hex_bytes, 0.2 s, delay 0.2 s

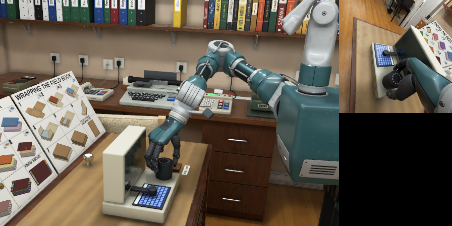R 2 479 959, 1 100 0, -79 0 -62, 61, tips 15 9 124, 24 85 125, 7 85 125, -10 40 66, -21 39 59. Camera 579, 1 31 95, 100 -3 0

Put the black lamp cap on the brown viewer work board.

8057F8805803815C4B5B6800800800800800800800800800800800800800800800
